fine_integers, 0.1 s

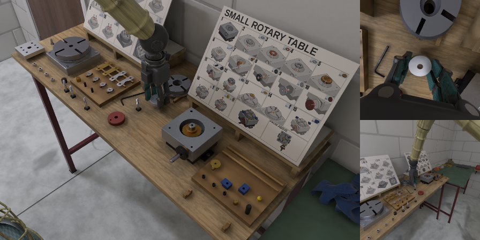R 769 -342 902, 0 0 -100, -8 -100 0, 49. Base. Camera 181 -946 1650, 53 45 -71, 65 -76 0
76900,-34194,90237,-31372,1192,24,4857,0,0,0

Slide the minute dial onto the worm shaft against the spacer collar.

76566,-34268,91697,-31373,1192,-165,3991,3,0,3
